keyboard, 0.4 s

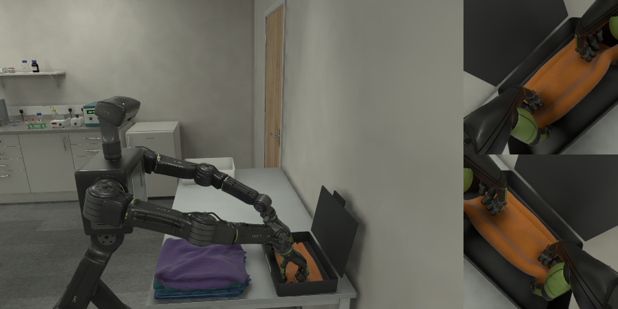R 212 819 1031, -15 99 -2, 95 15 28, 41, tips 15 20 124, 20 77 125, 5 75 125, -13 74 121, -27 76 109. L 193 817 1215, -15 99 -2, -99 -15 7, 40, tips 15 -21 124, 21 -76 125, 4 -76 125, -13 -73 122, -28 -75 109. Base. Camera 852, -1 30 95, 100 2 0

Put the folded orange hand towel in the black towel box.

R> x1 index 1 -3 0 middle -1 -1 0 L> x33 thumb 1 -15 -3 index -1 11 -1 middle 0 7 -1 ring 0 4 0 little 0 3 0
